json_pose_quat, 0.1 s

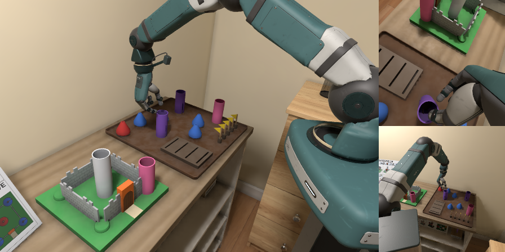R 490 -377 135, -49 -37 -79, 51 60 -61, 9, tips 15 30 125, 16 64 126, 6 44 74. Base. Camera 402 454 557, -4 -86 -51, -100 -1 9
{"arm": {"position": [0.490, -0.377, 0.135], "rotation": [0.169, -0.346, -0.880, 0.279], "gripper": 0.009, "thumb": [0.015, 0.030, 0.125], "index": [0.016, 0.064, 0.126], "middle": [0.006, 0.044, 0.074]}, "base": [0.000, 0.000, 0.000]}

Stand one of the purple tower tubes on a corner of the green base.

{"arm": {"position": [0.489, -0.376, 0.110], "index": [0.015, 0.064, 0.126]}}
